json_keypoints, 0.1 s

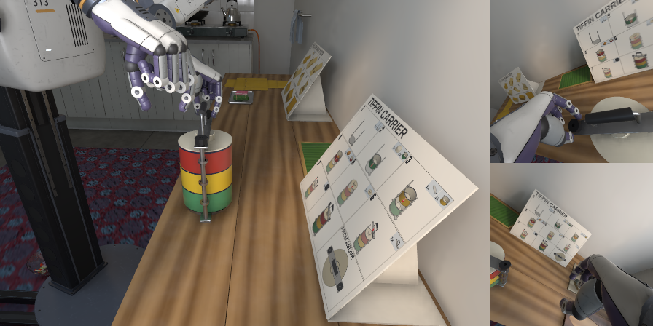R 580 -221 332, 0 0 -100, 96 30 0, 25, tips 15 19 124, 15 75 125, 6 44 74, -10 40 66, -21 39 60. L 476 70 215, 0 0 -100, -65 -76 0, 6, tips -1 -31 125, 31 -59 126, 7 -44 70, -10 -42 61, -21 -41 56. Base. Camera 867 -586 473, -35 81 -47, 91 41 1
{"right": {"points": [579.5, -221.0, 452.4, 558.0, -227.9, 332.4, 601.2, -214.5, 332.4], "thumb": [14.6, 18.8, 124.2], "index": [15.3, 74.5, 124.9], "middle": [6.1, 43.5, 74.1], "ring": [-9.9, 40.2, 65.9], "little": [-21.4, 39.0, 59.6]}, "left": {"points": [476.6, 71.0, 335.4, 468.2, 60.8, 215.5, 484.7, 80.2, 215.4], "thumb": [-1.5, -31.0, 124.6], "index": [30.7, -58.5, 126.1], "middle": [7.1, -44.5, 70.0], "ring": [-10.1, -41.7, 61.4], "little": [-21.4, -40.7, 55.5]}, "base": [0.0, 0.0, 0.000]}

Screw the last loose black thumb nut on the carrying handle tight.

{"right": {"points": [579.5, -221.0, 452.5, 558.0, -227.9, 332.5, 601.0, -214.6, 332.5], "thumb": [14.4, 18.9, 124.2], "index": [16.1, 75.0, 124.9], "middle": [6.5, 43.7, 74.1], "ring": [-9.9, 40.4, 65.4], "little": [-20.7, 38.8, 59.7]}, "left": {"points": [476.5, 71.0, 335.5, 465.2, 57.3, 215.5, 487.6, 83.5, 215.4], "thumb": [6.4, -24.5, 124.6], "index": [23.5, -65.5, 125.5], "middle": [7.0, -44.5, 69.3], "ring": [-10.2, -41.7, 61.0], "little": [-21.0, -40.7, 55.7]}}
